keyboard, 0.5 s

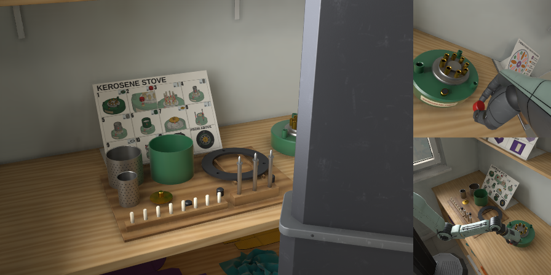R 450 607 1419, 0 100 0, 24 0 97, 10, tips 20 36 148, 21 77 150, 8 54 76, -14 51 67. Base. Camera 721, -1 41 91, 100 2 0

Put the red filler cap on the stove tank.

> a37 r1 w8 e9 x10
